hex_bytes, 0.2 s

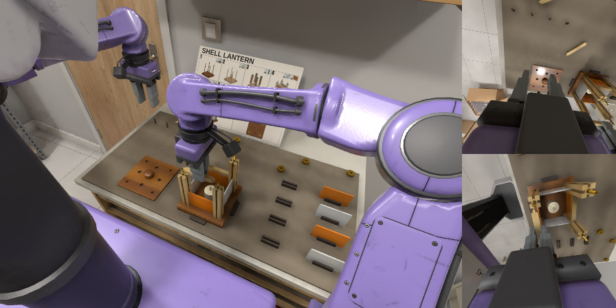R -58 432 359, 1 100 0, 41 0 91, 11. L -247 408 631, 0 100 0, 92 0 -40, 40. Base. Camera 626, 2 71 70, 100 -3 0

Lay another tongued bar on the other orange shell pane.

7FC80B85C800800800FFF800800800800800800930800800800
